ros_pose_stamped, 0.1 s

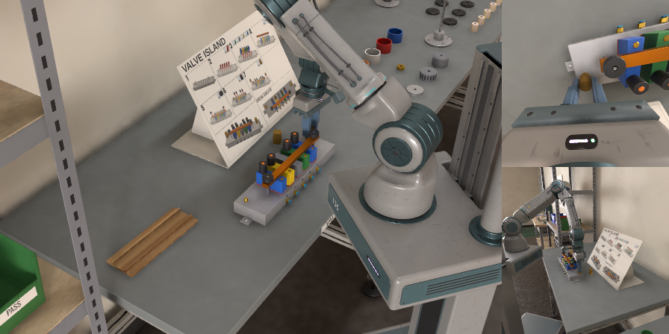R 89 -438 62, 0 0 -100, 84 55 0, 23. Base. Camera 692 1003 1148, -23 -75 -62, -96 29 0
pose: {position: {x: 0.0894, y: -0.4377, z: 0.0623}, orientation: {x: 0.476, y: 0.879, z: 0.000, w: 0.002}}
gripper: {position: 0.0228}
base: {forward: 0.0000, left: 0.0000, turn_left: 0.000}

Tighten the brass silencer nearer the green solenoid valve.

pose: {position: {x: 0.0902, y: -0.4389, z: 0.0642}, orientation: {x: 0.678, y: 0.735, z: 0.000, w: 0.002}}
gripper: {position: 0.0000}
